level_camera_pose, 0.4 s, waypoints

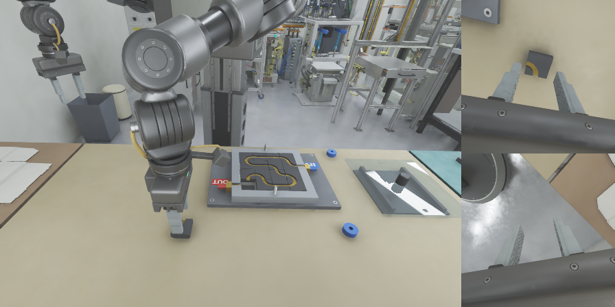R -493 271 685, 0 100 0, -58 0 -81, 45. L -93 361 297, 0 100 0, -1 0 -100, 49. Base. Camera 1265, 1 57 82, 100 -2 0
R377568421500600500442500419045 L477590324500600500499500400049 B500500500

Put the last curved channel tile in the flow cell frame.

L477596324500600500498500400049
